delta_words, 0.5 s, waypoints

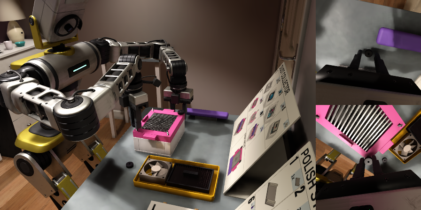R -99 440 800, 0 100 0, 56 0 -83, 22. L 59 522 990, 0 100 0, 92 0 -39, 37. Base. Camera 1351, -2 43 90, 100 6 0

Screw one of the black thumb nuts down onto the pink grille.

R left 1 down 3 close 4 B500500500
